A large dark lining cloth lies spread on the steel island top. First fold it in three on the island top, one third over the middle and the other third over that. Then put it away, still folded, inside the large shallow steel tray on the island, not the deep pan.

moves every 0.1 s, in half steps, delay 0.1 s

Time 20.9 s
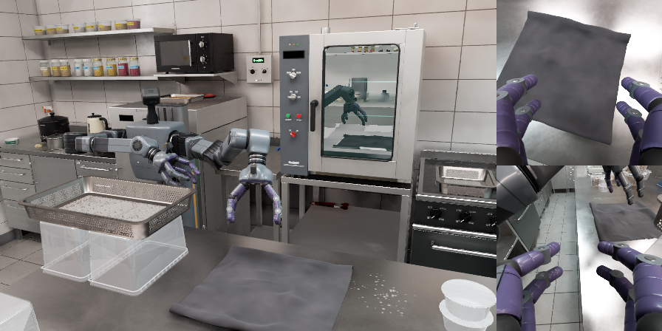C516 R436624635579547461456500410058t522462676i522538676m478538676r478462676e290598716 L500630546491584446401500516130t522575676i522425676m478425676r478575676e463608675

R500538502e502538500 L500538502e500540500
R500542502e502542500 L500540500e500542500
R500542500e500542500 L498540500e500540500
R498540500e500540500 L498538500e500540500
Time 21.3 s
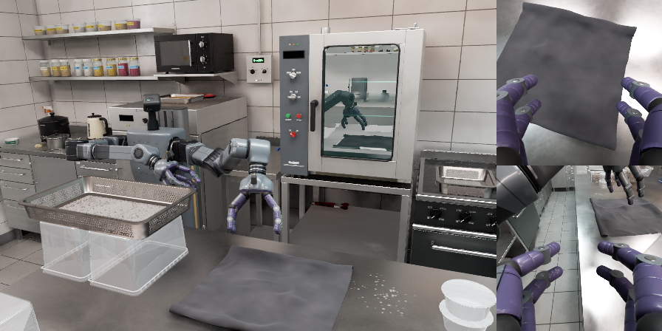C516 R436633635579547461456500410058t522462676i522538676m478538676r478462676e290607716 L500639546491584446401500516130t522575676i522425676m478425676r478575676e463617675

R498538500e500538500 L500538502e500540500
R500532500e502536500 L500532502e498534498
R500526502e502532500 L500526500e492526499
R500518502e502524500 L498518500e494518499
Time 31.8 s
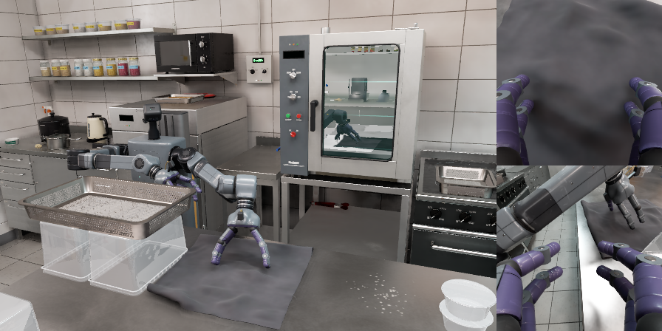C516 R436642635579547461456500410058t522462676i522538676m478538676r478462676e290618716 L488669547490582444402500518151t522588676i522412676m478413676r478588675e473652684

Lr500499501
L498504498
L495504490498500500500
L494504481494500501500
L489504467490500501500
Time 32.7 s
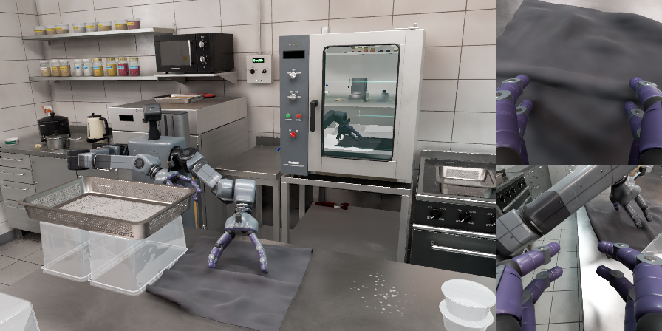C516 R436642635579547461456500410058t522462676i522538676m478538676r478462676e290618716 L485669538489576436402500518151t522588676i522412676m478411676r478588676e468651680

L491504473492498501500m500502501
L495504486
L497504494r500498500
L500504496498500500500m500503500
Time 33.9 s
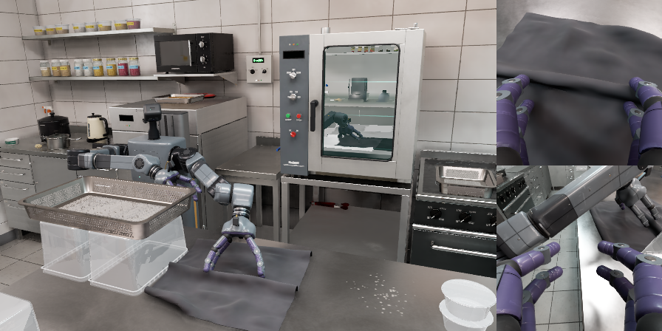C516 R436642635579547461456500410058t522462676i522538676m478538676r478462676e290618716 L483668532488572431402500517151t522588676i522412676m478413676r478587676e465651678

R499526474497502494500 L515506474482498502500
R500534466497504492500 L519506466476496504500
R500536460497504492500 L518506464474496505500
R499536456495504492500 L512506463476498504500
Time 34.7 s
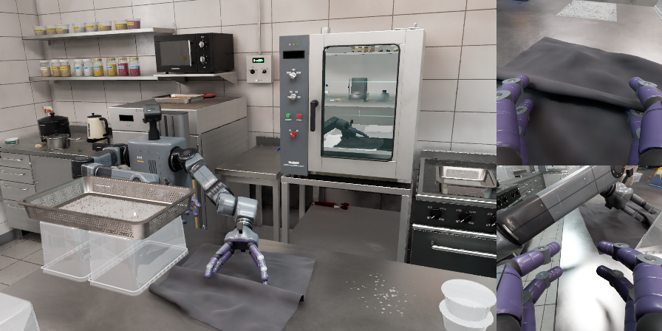C516 R436654619582537455452500412058t522462676i522538676m478538676r478462676e295629714 L485668519488552415401500514151t522588676i522412676m478412676r478587676e462654677

R501510470497504494500e514518497 L464504486m500501500
R500508480e506512499 L475504491500498500500
R499502490e504504500 L487504495
hold
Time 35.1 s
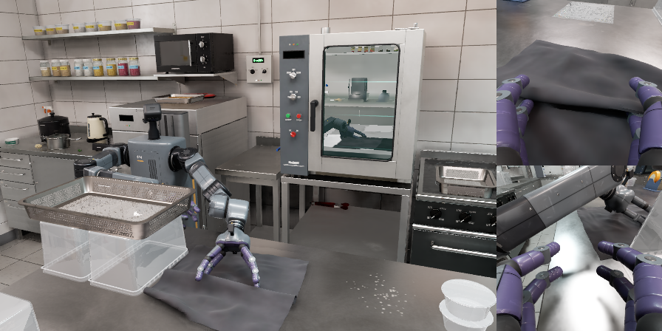C516 R436656613582533453450500413058t522462676i522538676m478538676r478462676e298633713 L479668517489552415401500513151t522588676i522412676m478412675r478587676e459654676

Lm500501501r500501500
hold
hold
L498498502
L501492508502500500500m500502501
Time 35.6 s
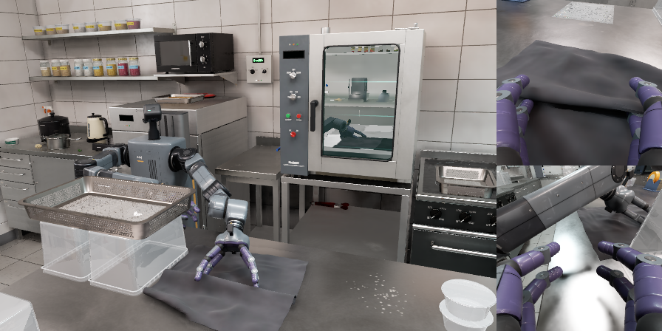C516 R436656613582533453450500413058t522462676i522538676m478538676r478462676e298633713 L478668517489552415401500513151t522588676i522412676m478412676r478587676e459655676

L506480519506502499500
L507468531510504499500m500500499
R499498506 L509470545516504496500m500499499
R499498510 L512480553524506496500
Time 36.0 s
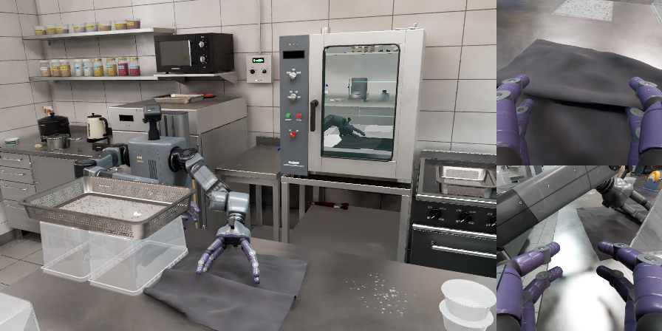C516 R436656613582533453450500413058t522462676i522538676m478538676r478462676e298633713 L479664522488556418401500515151t522588676i522412676m478414676r478588676e462654677

R499500512 L512488559528508495500m500499500
R499500510 L515492565530510495500
R501500510 L515498567532510495500
R501498510500500498500 L515500563530508495500
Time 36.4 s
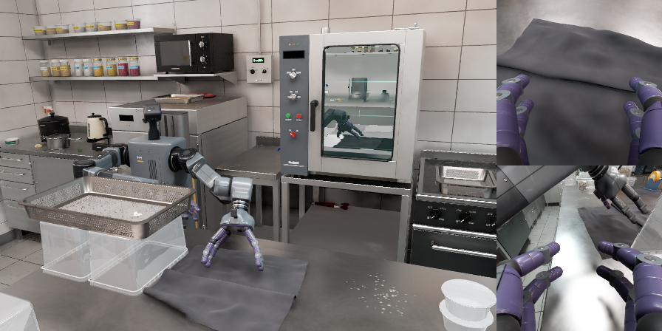C516 R436656616582534453450500413058t522462676i522538676m478538676r478462676e297633713 L483662535487572432402501520151t522588676i522412676m478412676r478588676e467652680

R501500508 L509510551526508495500
R498500504 L508520541520506498500
L505528526512504499500
R500500502 L503528514
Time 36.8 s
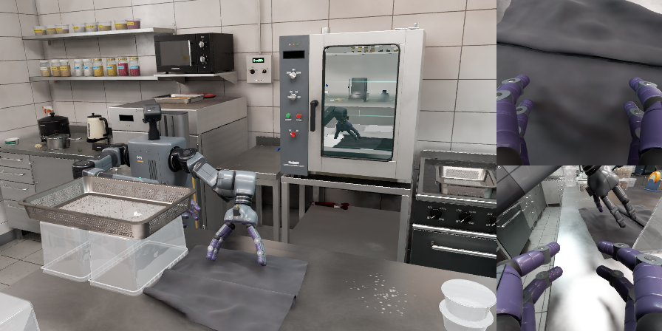C516 R436656617582533453450500413058t522462676i522538676m478538676r478462676e296635713 L485665546486582445403500525151t522588676i522412676m478412676r478588676e470649681

L503522506e511504507
L500512502
L498504502
Lr500499500
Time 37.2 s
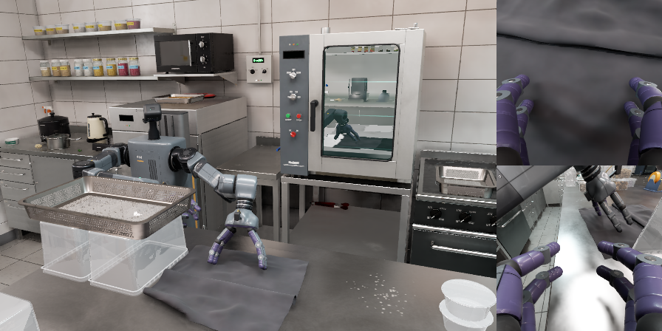C516 R437656617582533453450500413058t522462676i522538676m478538676r478462676e296635713 L485669547486583445403500526151t522588676i522412676m478412676r478588676e472651683

hold
L500504498m500501500
hold
L500504502
L501504512r500498500
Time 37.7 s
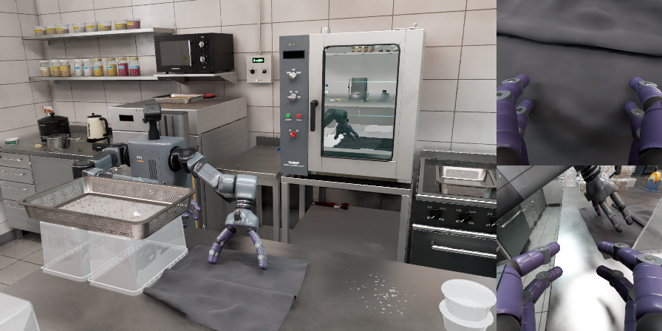C516 R437656617582533453450500413058t522462676i522538676m478538676r478462676e296635713 L485669547486583446403500526151t522588676i522412676m478412676r478589676e472651683

L504502524
L510504537e548504541
L513504547502502500500r500499501e558496554
L513504551m500502501e556492559
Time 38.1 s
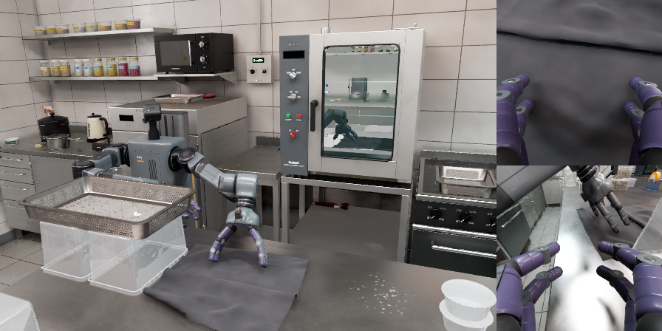C516 R437656617582533453450500413058t522462676i522538676m478538676r478462676e296635713 L486669552486582445403500525151t522588676i522412676m478412675r478588675e478652688

L511504545r500498501e546494552
L508504541e535500543
L506504538e522514534
L506504536r500498501e511526525
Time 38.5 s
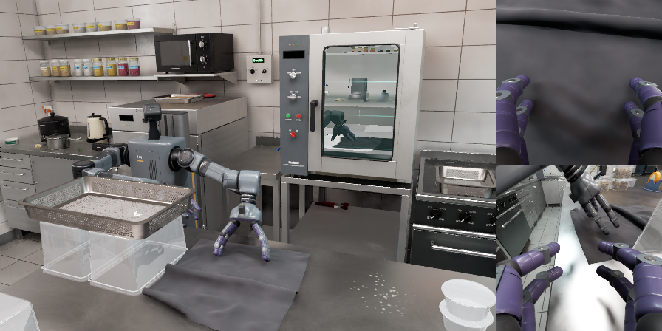C516 R437656617582533453450500413058t522462676i522538676m478538676r478462676e296635713 L489669562486583446403500526151t522588676i522412676m478413676r478588676e489651699

L507504533e504532518
L506504523
L503504512
Lm500501501
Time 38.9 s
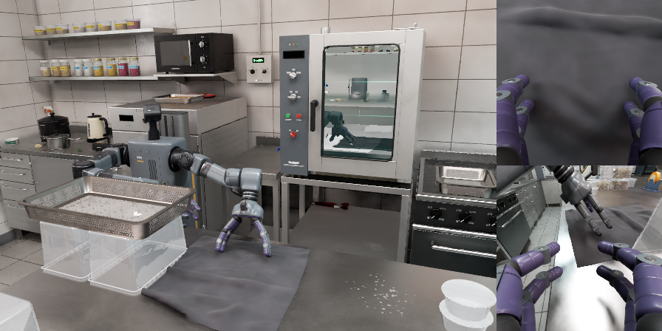C516 R437656617582533453450500413058t522462676i522538676m478538676r478462676e296635713 L490669568485583446403500526151t522588676i522412676m478413676r478587676e490657704

Lr500499500
L500504500500502500500
Lr500500501
Lm500501500
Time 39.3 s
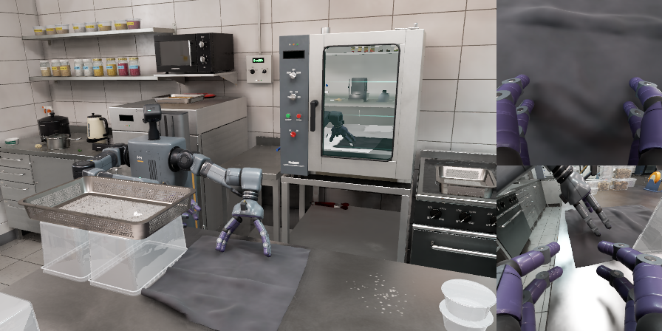C516 R437656617582533453450500413058t522462676i522538676m478538676r478462676e296635713 L490669569485583446404500527151t522588676i522412676m478412676r478587676e490657704

hold
Lr500499500
hold
L500504500t500499500i500501500
L502496500500498500500m500501500
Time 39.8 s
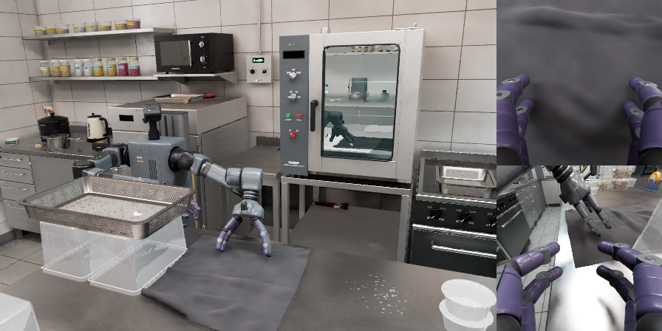C516 R437656617582533453450500413058t522462676i522538676m478538676r478462676e296635713 L490669569485583446404500527151t522588676i522412676m478413676r478587676e490657704

L504488500t500496500i500503500m500503500r500497500
L508476499500496500500t500493502i500510503m500509503r500490503
L512468501500492500500t500498500i500502500m500501500r500499500
L516468502500486500500t500498500i500503499m500503499r500498499
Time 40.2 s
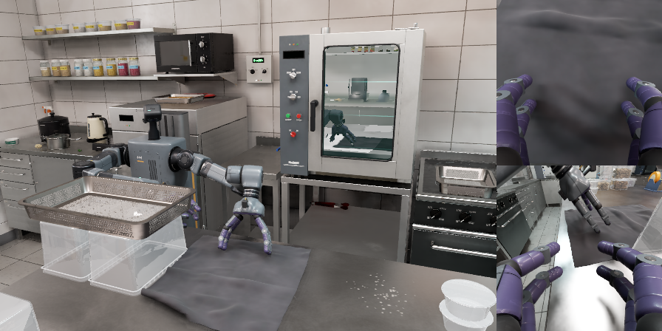C516 R437656617582533453450500413058t522462676i522538676m478538676r478462676e296635713 L492666569486583446403500524144t522582677i522419677m478418678r478582678e491655703

L522478502502482500500t500498499i500501498
L526486501502480500500i500503499m500502499r500498499
L530490501502478500500t500497500i500505500m500504500r500497500
L530494503502476500500t500496500m500505500r500496500
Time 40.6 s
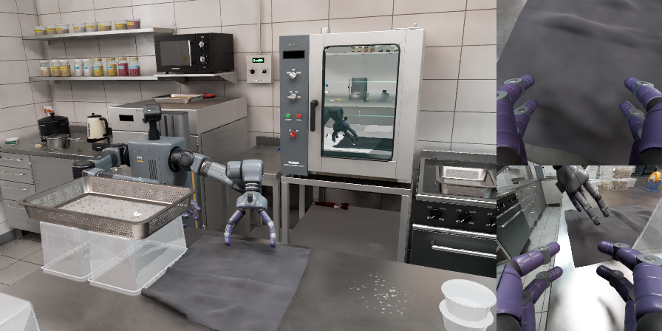C516 R437656617582533453450500413058t522462676i522538676m478538676r478462676e296635713 L497661569494584445401500511139t522580676i522421676m478420676r478580676e491652703

L530492503502476500500i500505500r500496500
L526492501502478500500t500497500m500504500r500496500
L528490501502476500500t500498500i500505500m500504500r500496500
L528492501502476500500t500498500m500504500
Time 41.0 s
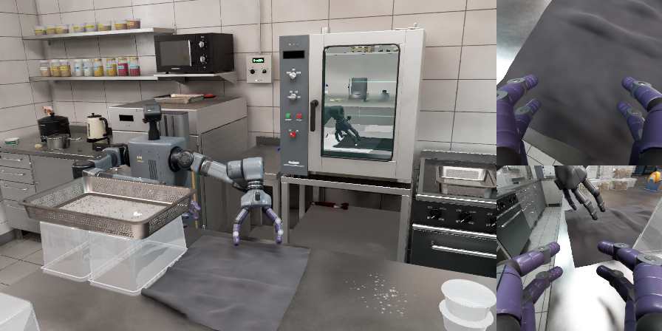C516 R437656617582533453450500413058t522462676i522538676m478538676r478462676e296635713 L504660569503585447400499493129t522575676i522427676m478426676r478575676e492649703

L530492501502476500500t500497500i500505500m500504500r500497500e502480498
L528492501502476500500t500497500i500504500m500504500r500497500e500482496
L528492501502476500500t500494500i500505500m500504500r500493500
L528492501502478500500t500497500i500504500m500504500r500496500
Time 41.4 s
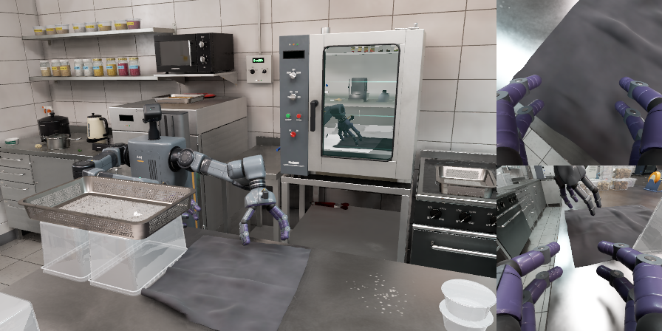C516 R437656617582533453450500413058t522462676i522538676m478538676r478462676e296635713 L511658570512585450403499475120t522571676i522432676m478431676r478571676e492645702

L528492501502478500500t500494500i500506500m500504500r500496500
R500500500 L528494501502476500500t500498500m500505500r500496500
R502500498 L528494501502476498500t500495500i500506500m500505500r500493500
R506500495 L528496501500476498500t500496500m500505500r500496500
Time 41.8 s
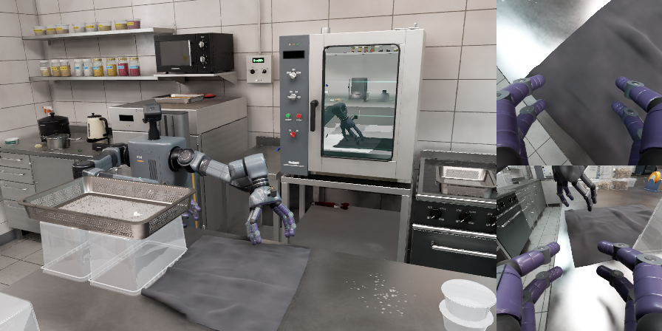C516 R437656617582533453450500413058t522462676i522538676m478538676r478462676e296635713 L518657570521586454409499458109t522566676i522438676m478436676r478565676e489645698

R509502493 L526500501500476498500t500494500i500505500m500505500r500496500
R511502491 L528502501500476498500t500492500m500505500r500496500
R513504489e520492496 L526504501498476496500t500495500i500505500m500505500
R515504488498498498500e522490496 L526504501498476496500t500499500i500504500m500505500r500496500
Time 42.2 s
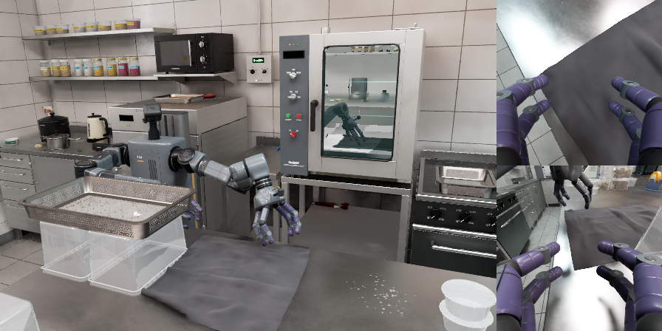C516 R439657615582533453450500413058t522462676i522538676m478538676r478462676e298635713 L524657570529586458418500442095t522558676i522443676m478442676r478560676e486646694

R517502490 L528506503498476496500t500497500i500506500m500505500r500496500
R515504488 L526504501498478496500t500498500m500505500r500496500
R515506488 L524506502498478496500t500494500i500505500m500505500r500493500
R515504486500500498500 L526504501498476498500t500492500i500504500m500505500r500496500
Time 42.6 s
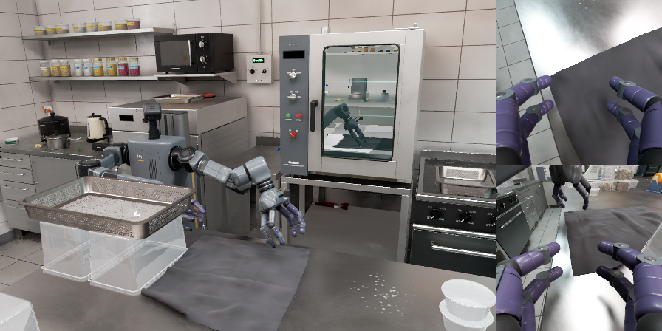C516 R443658613583532454451500413058t522462676i522538676m478538676r478462676e303633712 L531658571538585463430501429087t522555676i522449676m478448676r478555676e484645692

R517504488500498498500 L528504503498476498500t500494500i500505500m500505500r500493500
R515502488 L526504501500476496500t500496500i500504500m500505500
R515502488 L526504501500476496500t500495500i500505500m500505500r500495500
R513504487498500500500 L524504502498476496500i500505500m500505500r500495500
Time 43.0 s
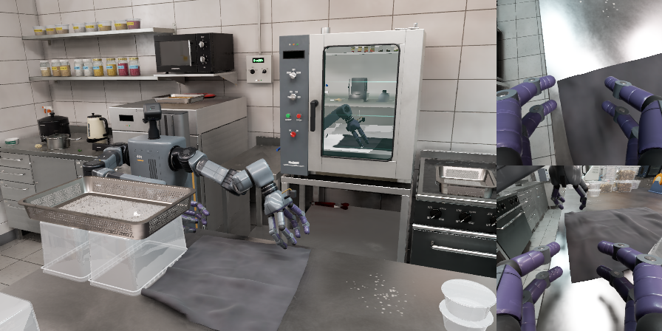C516 R446659610583531454452500412058t522462676i522538676m478538676r478462676e309635712 L537660571546584470444501417075t522548676i522454676m478453676r478548676e479645688

R515504488 L526504501498476496500t500495500i500505500m500505500r500495500
R515502490500498498500 L526504501498478496500t500495500i500504500m500505500r500495500
R515502490 L524502502498480496500t500495500i500504500m500505500r500495500
R509504491 L518502502498484496500t500499500i500501500m500501500r500499500
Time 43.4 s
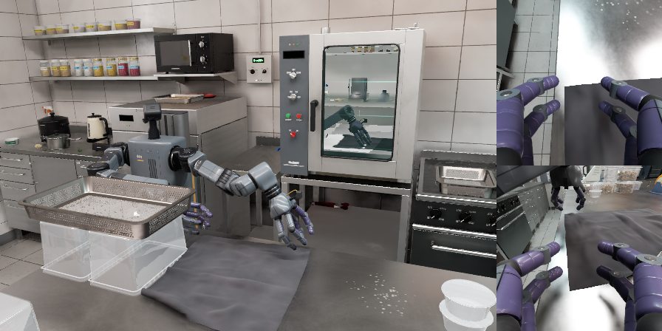C516 R450660607584530455453500412058t522462676i522538676m478538676r478462676e314637712 L543661572552583477459500409063t522541676i522459676m478459676r478543676e474643683

R508500495 L512500501500488498500t500493498i500511498m500511498r500489498
Lt500499500i500501500m500501500r500497500
hold
hold
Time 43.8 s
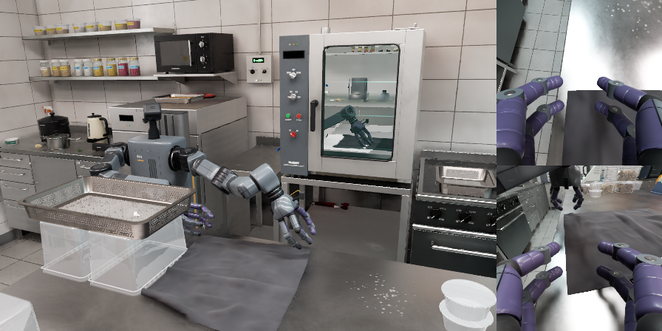C516 R451660606584530455453500412058t522462676i522538676m478538676r478462676e318639712 L546661572554582481466500406053t522537676i522464675m478464675r478537676e469639679

hold
R500504500 L500504500
R500510500498500498500 L500510500
R502518500 L500516502
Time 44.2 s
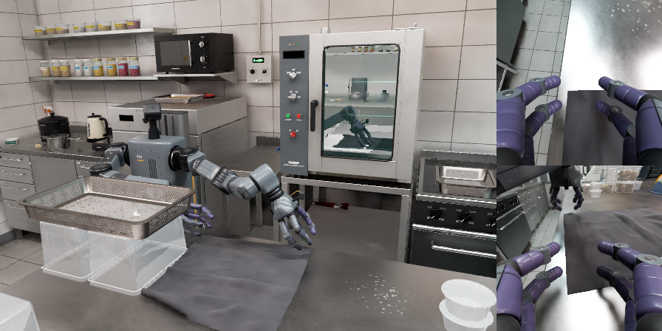C516 R451661606584530455453500412058t522462676i522538676m478538676r478462676e318639712 L546662572554582481466500406058t522538676i522462676m478462676r478538676e469640679

R504524500500498496500 L502522504
R504526502498498496500 L502526504
R502526500498498496500 L502526504
R502520498 L500518504
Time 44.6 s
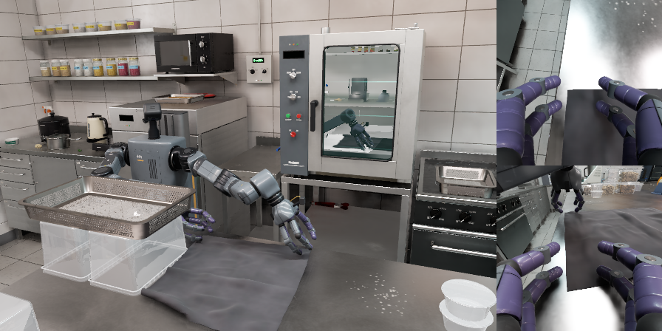C516 R452666606585527456454500411058t522462676i522538676m478538676r478462676e319644712 L546667573554582481466500406058t522538676i522462676m478462676r478538676e471643681

R500512500 L500512502
R500504502
hold
hold
